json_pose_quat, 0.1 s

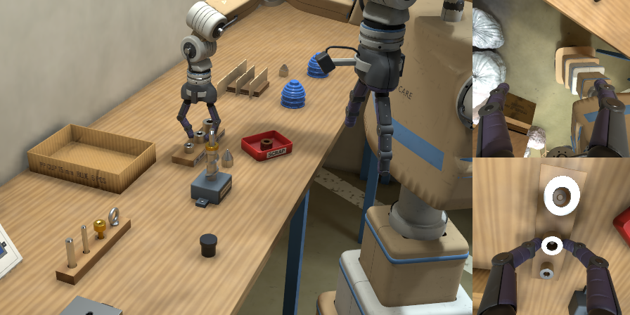R 469 -341 42, 0 0 -100, -91 41 0, 29, tips 0 -22 147, 0 24 147. L 279 299 345, 0 0 -100, 0 -100 0, 126, tips 0 75 146, 0 -74 147. Base. Camera 596 1052 753, -14 -86 -49, -99 15 3
{"right": {"position": [0.469, -0.341, 0.042], "rotation": [0.000, -0.544, 0.839, 0.000], "gripper": 0.029, "thumb": [0.000, -0.022, 0.147], "index": [0.000, 0.024, 0.147]}, "left": {"position": [0.279, 0.299, 0.345], "rotation": [0.001, 1.000, 0.001, -0.001], "gripper": 0.126, "thumb": [0.000, 0.075, 0.146], "index": [0.000, -0.074, 0.147]}, "base": [0.000, 0.000, 0.000]}

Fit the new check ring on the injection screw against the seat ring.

{"right": {"position": [0.469, -0.341, 0.041], "gripper": 0.012, "thumb": [0.000, -0.009, 0.141], "index": [0.000, 0.004, 0.140]}}
